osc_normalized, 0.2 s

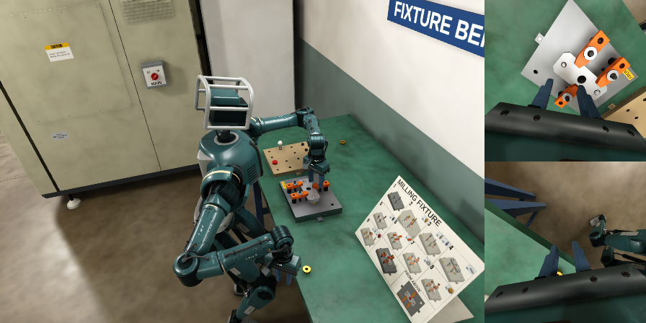R 271 -429 66, -1 0 -100, -95 32 1, 27. L 391 30 126, 0 0 -100, -73 69 -1, 46. Base. Camera 344 -1155 1085, -18 80 -57, 98 15 -11

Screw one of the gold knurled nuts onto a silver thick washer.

[0.000, 0.000, 0.000, 0.000, 0.000, 0.000, 0.51, 0.022, 0.301, -0.040, 0.008, 0.006, 0.161, 0.16, 0.000, 0.000, 0.000]
